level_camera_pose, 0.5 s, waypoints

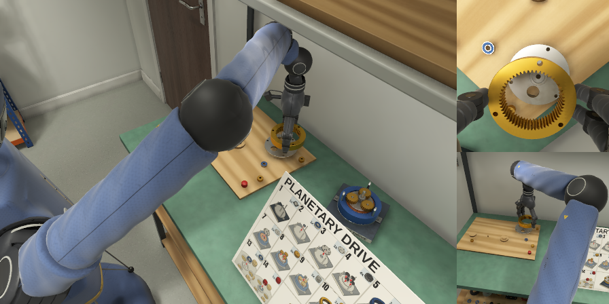R 180 752 834, 0 100 0, 23 0 97, 106, tips 0 -67 177, 15 62 178, -15 62 178. Base. Camera 844, -1 71 71, 100 2 0
R545688458500600500523500597106t500500500i500500500m500500500 B500500500

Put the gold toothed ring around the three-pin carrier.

R571679420501600500509500600091t500527499i500479499m500477499
